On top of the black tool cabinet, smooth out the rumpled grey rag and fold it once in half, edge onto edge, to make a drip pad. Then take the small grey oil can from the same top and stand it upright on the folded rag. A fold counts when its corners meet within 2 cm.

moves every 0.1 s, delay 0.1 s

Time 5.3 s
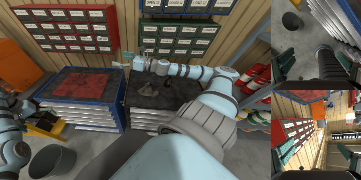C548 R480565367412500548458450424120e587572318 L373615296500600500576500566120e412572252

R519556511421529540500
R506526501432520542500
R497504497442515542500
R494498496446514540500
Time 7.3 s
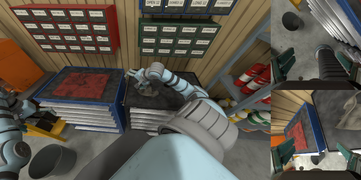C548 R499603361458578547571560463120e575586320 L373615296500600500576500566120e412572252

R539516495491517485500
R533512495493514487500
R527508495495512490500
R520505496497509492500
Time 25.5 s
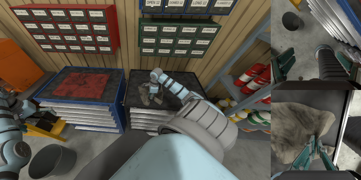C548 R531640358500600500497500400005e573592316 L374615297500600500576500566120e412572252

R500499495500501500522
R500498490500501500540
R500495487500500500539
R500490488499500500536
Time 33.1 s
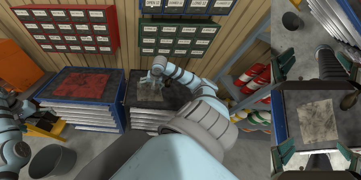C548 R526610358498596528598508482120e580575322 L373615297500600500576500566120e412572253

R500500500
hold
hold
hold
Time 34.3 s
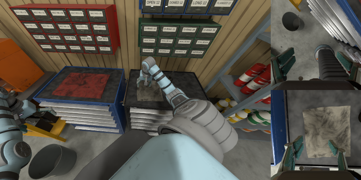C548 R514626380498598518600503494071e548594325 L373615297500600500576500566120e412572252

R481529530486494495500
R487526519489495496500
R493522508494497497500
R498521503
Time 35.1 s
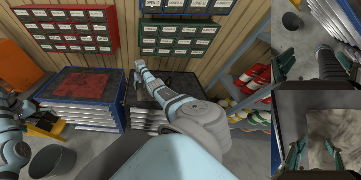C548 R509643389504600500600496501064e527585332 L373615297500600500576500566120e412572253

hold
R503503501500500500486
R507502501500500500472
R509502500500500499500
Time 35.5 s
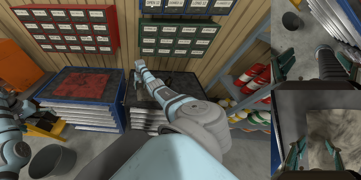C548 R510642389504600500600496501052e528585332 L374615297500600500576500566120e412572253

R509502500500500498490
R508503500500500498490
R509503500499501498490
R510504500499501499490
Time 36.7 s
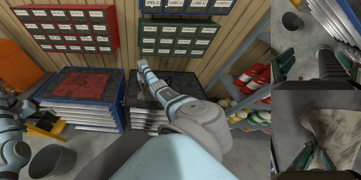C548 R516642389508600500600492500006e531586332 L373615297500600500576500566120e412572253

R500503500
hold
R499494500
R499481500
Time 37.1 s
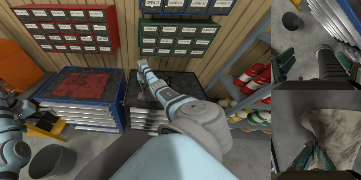C548 R515641388507600500600493501006e531586332 L373615297500600500575500566120e412572253

R499470500498500500500
R499466499495500499500
R499465498492500498500
R499467498492500498500
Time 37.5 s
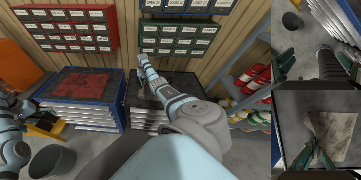C548 R515630388508600496600492501006e531583333 L373615296500600500576500566120e412572252

R499476499495500499500
R500489499
hold
hold
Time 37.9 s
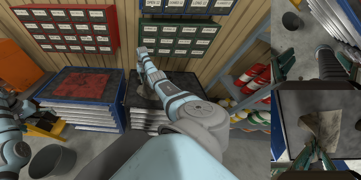C548 R515623388509599490600491502006e527575337 L374615297500600500576500566120e412572252

hold
hold
hold
hold
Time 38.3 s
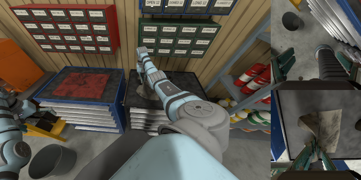C548 R515623388509599490600491502006e527575337 L373615297500600500576500566120e412572252

hold
hold
hold
hold
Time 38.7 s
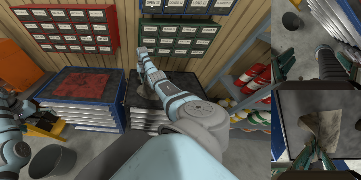C548 R515623388509599490600491501006e527575337 L373615296500600500576500566120e412572252

hold
hold
hold
hold
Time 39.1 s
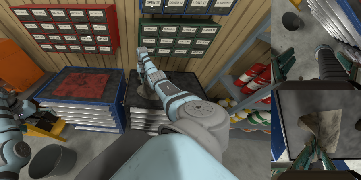C548 R515623388509599490600491501006e527575337 L373615297500600500576500566120e412572252

hold
R504513500503497504500
R509525500507495507500
R516528500507495507500
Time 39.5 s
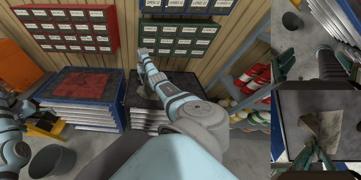C548 R517628388505600495600495505006e533581335 L374615296500600500576500566120e412572252

R523523500505496506500
R528519501
R529517502
R524516502
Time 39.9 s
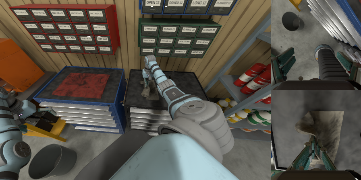C548 R525635388500600499600500508005e542586332 L373615296500600500576500566120e411572252

R519515501
R511509501
R504503500
hold
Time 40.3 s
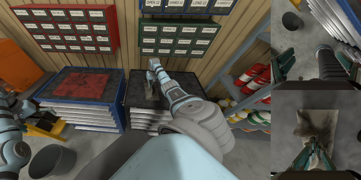C548 R532640389500600499600500508006e547586331 L373615296500600500576500566120e412572252

hold
R505500500500500500520
R510499501500500500540
R514497501500500500540
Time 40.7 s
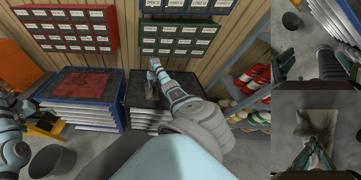C548 R534640389500600500600500508015e548586331 L374615297500600500576500566120e412572252

R515496501500500500536
R517492501
R518487501
R516477501
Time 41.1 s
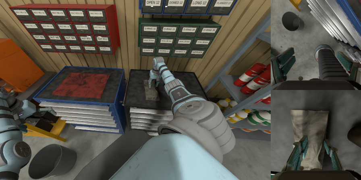C548 R541637390500600500600500508051e553584331 L373615296500600500576500566120e412572252

R511469499500500500505
R505466494
R500468487501500500521
R494472475503500500500
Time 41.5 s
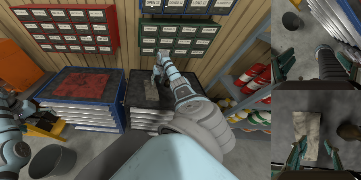C548 R543624387500600501600500508063e560580331 L373615296500600500576500566120e412572252

R489477464505500500535
R485479456505500501500
R484480454504500501535
R484481454503500501500
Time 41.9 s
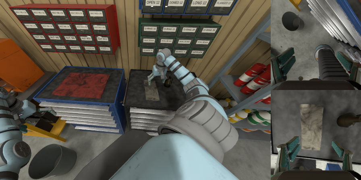C548 R539616374501599510600498508101e574578325 L373615296500600500576500566120e412571252

R484483456502499502500
R489490471
hold
R499500498
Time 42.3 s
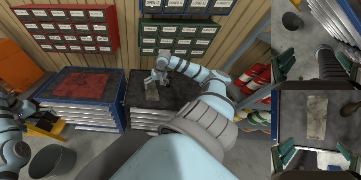C548 R534610360500599515600498508120e585564323 L373615297500600500576500566120e412571253

hold
hold
hold
hold
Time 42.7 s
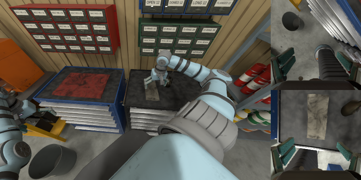C548 R534610359499599513600499508120e586563322 L373615296500600500576500566120e412572252

hold
hold
R507502504499506498497
R513505509499511496493
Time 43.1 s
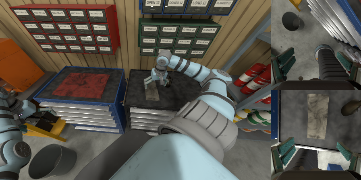C548 R535610360500599513600499506120e585564323 L373615297500600500576500566120e412572252

R517506511502513495500
R517506511505513495490
R517505511506513495500
R517504511506513495500
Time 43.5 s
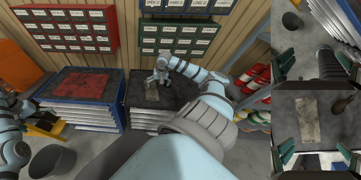C548 R541613365509598516599493487112e585566322 L373615296500600500576500566120e412572252

R517505511509512495494
R517505511512512495493
R517505511513513494500
R516504511512513495497
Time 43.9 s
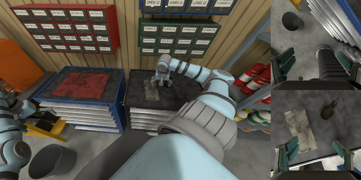C548 R548615369519595526595489470103e587563321 L373615296500600500576500566120e412572252

R512503509513510496500
R510502507514507496500
R508502506514506496500
R508502506513507496497
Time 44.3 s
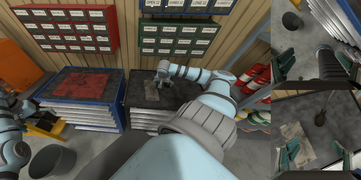C548 R553616373529586542589492454100e588563320 L373615296500600500576500566120e412572252

R508503505512507496500
R508503505511506496500
R508504506510506497500
R509505507509506497500
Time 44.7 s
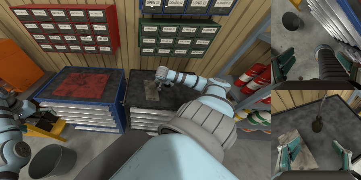C548 R556618376537577551583496445097e587573317 L373615296500600500576500566120e412572252

R511512511509504497500
R512519514508501498500
R509515510
hold
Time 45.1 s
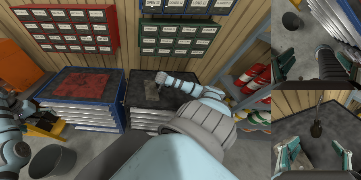C548 R561624381541571557581500442097e586580313 L373615296500600500576500566120e412572252

R500501500
hold
hold
hold
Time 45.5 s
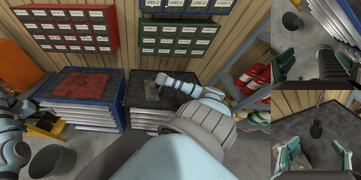C548 R561624381541571558582500442097e586580313 L373615296500600500576500566120e412572252

R508508510
R516516521
R519521526
R518520525
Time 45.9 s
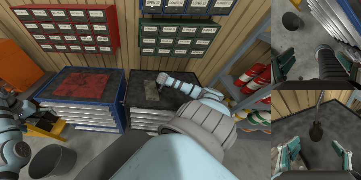C548 R566629388541571557581499442097e585583313 L373615297500600500576500566120e412572252

R515519521
R511515516
R509514513
R508513511
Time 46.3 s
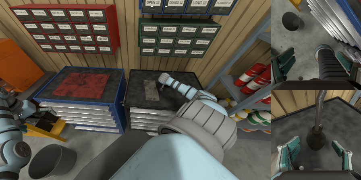C548 R571636395541571557581499442097e581587313 L373615296500600500576500566120e412572252

R504509506
hold
R500500500
R500499500501500500460
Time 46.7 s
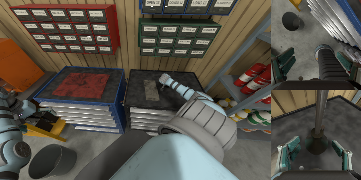C548 R572639397541571557582500442097e579589313 L373615296500600500576500566120e412572252

R500499500501500500460
R500500500500500500460
R500500500500500500466
hold
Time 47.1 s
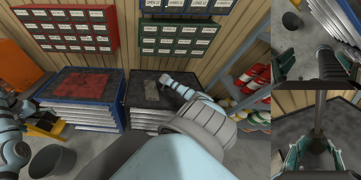C548 R572639397541570558581500442059e579589313 L373615297500600500576500566120e412572252

hold
hold
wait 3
R499486499
R497474499500499500500
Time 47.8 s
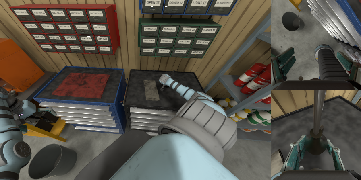C548 R572638397541571558581500442059e579589313 L373615296500600500576500566120e412572252

R490472496500497500500
R479478492500494500500
R466486487500490499500
R456493484500487499500
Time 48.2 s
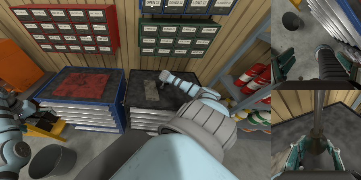C548 R564628394536570561586500449059e583583314 L373615296500600500576500566120e411572252

R451497483500486500500
R449497482500486501500
R449498482500486501500
R453500483500486500500
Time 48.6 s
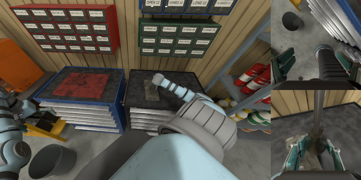C548 R547627387525570567593500464059e580590312 L373615296500600500576500566120e412572252

R464506487500489500500
R479513492500494500500
R491518497
R498519499
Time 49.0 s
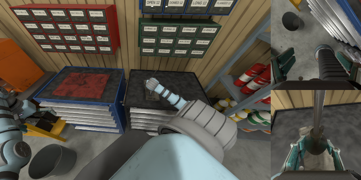C548 R534631383517570569597500476059e571601307 L374615297500600500576500566120e412572252

R500515499500499501500
R500509499
R500504499
hold
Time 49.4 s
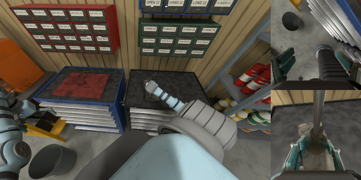C548 R533636383516570569597500477059e569604304 L373615296500600500576500566120e412572252

hold
hold
R500501500500500500537
hold
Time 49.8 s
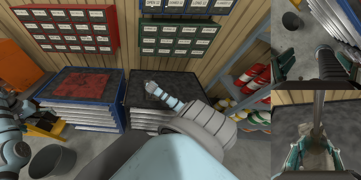C548 R534636383516570569597500477059e569604304 L373615297500600500576500566120e412572252

hold
hold
hold
hold
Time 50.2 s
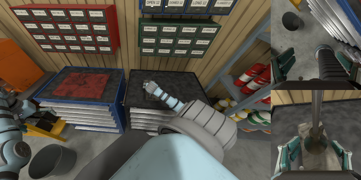C548 R534637383516570569597500477096e569604303 L373615296500600500576500566120e412572252

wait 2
R500498498
R499492492
R497486485
R495483481
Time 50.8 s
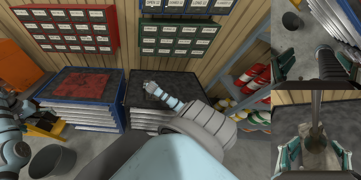C548 R533635380516570569597500477096e571604303 L373615296500600500576500566120e412572252

R495482480499500500503
R495479478
R494477474500501499504
R492474469500501499500
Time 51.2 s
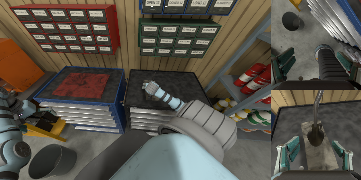C548 R531626372515570569597501478100e572603302 L373615297500600500576500566120e412572252

R492474469
R495483480
R499494493
hold
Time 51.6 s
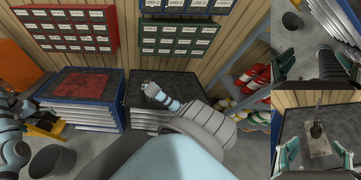C548 R529618362516570569597500477100e568606301 L374615297500600500576500566120e412572253

hold
hold
hold
hold
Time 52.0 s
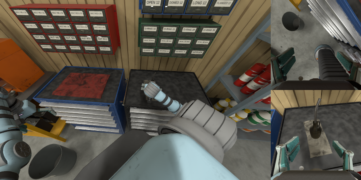C548 R529618362517570569597500477100e568606301 L373615296500600500576500566120e412572252

hold
hold
hold
hold
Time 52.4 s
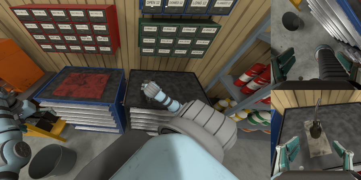C548 R529618362517570569597500477100e568606301 L373615297500600500576500566120e412572252

hold
hold
hold
hold
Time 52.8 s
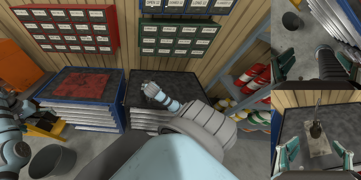C548 R529618362517570569597500477100e568606301 L373615296500600500576500566120e412572252

hold
hold
hold
hold
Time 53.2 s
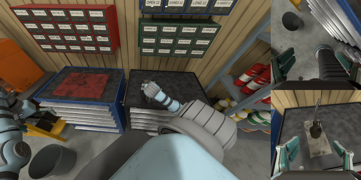C548 R529618362517570569597500477100e568606301 L373615297500600500576500566120e412572252

done
